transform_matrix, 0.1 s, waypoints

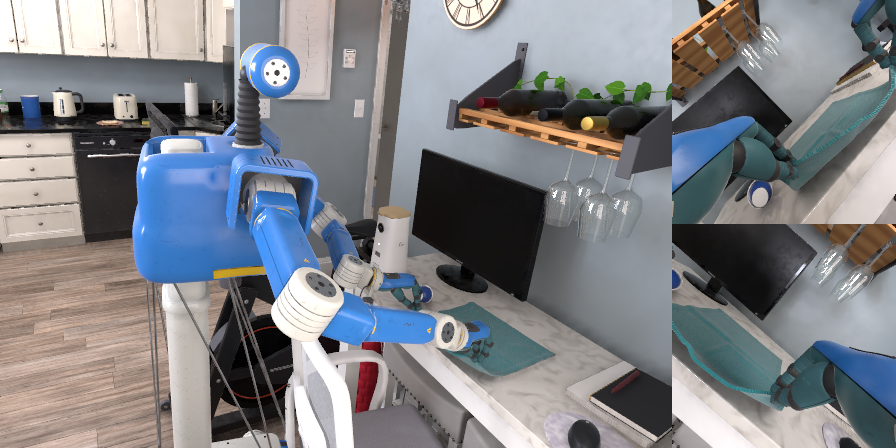R 532 -417 978, 39 14 -91, 89 19 41, 0, tips 15 41 125, 22 50 126, 4 50 125. L 488 -174 979, 53 -2 -85, -85 4 -53, 0, tips 17 -41 126, 23 -54 127, 5 -49 125. Base. Camera -120 -1244 1654, 30 89 -35, 95 -30 6
right matrix: -0.230 0.893 0.386 0.532 0.972 0.188 0.144 -0.417 0.055 0.408 -0.911 0.978; gripper: 0.000; thumb: 0.015 0.041 0.125; index: 0.022 0.050 0.126; middle: 0.004 0.050 0.125
left matrix: -0.047 -0.848 0.528 0.488 -0.999 0.043 -0.020 -0.174 -0.006 -0.528 -0.849 0.979; gripper: 0.000; thumb: 0.017 -0.041 0.126; index: 0.023 -0.054 0.127; middle: 0.005 -0.049 0.125
base: 0.000 0.000 0.000

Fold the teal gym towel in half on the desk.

right matrix: -0.230 0.893 0.386 0.532 0.972 0.188 0.143 -0.417 0.055 0.408 -0.911 0.979; thumb: 0.019 0.073 0.110; index: 0.018 0.028 0.115; middle: 0.005 0.040 0.120
left matrix: -0.047 -0.848 0.528 0.488 -0.999 0.043 -0.020 -0.174 -0.006 -0.528 -0.849 0.978; thumb: 0.019 -0.076 0.110; index: 0.018 -0.029 0.115; middle: 0.005 -0.041 0.120
base: 0.000 0.001 0.000
